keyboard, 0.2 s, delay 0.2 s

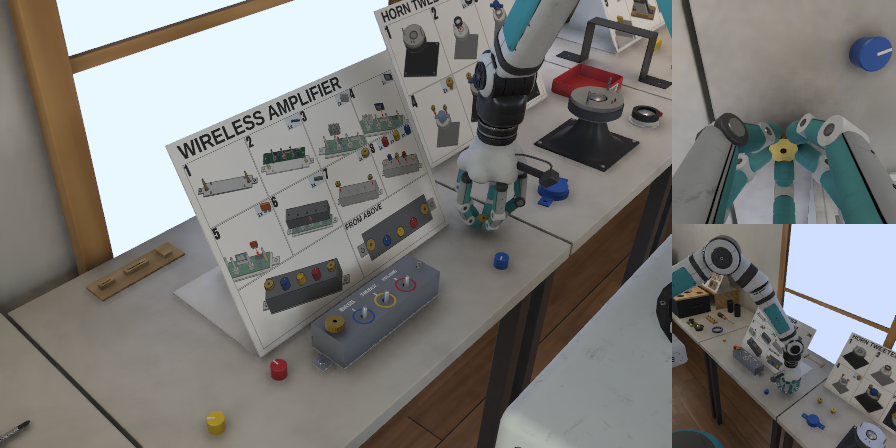R 243 682 972, 0 100 0, -99 0 14, 19, tips 0 -17 146, 16 -5 146, 10 14 146, -10 15 146, -17 -6 147. Base. Camera 1505, 0 58 81, 100 0 0

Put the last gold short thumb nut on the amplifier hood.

> r10 s1 x15
